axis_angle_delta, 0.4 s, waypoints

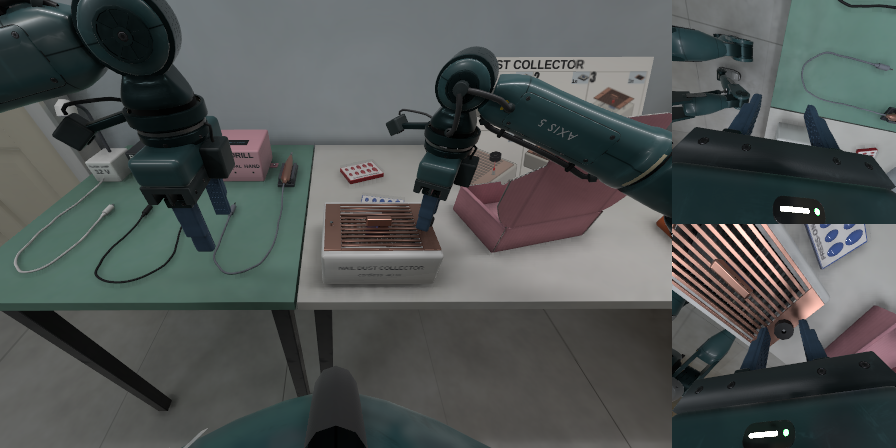R 466 -156 102, 0 0 -100, 87 -49 0, 41. L 379 161 161, 0 0 -100, 100 1 0, 60. Base. Head 0 42. Camera 113 0 399, 74 0 -67, 0 -100 0

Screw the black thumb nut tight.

right position: -1.5 -0.1 3.1; rotation: 0.09 0.78 0.62 0.1; gripper: 7.9
left position: 0.0 0.0 0.0; rotation: -0.63 0.68 -0.38 0.1
base: 0.0 0.0 0.0
head: 0.1 0.0
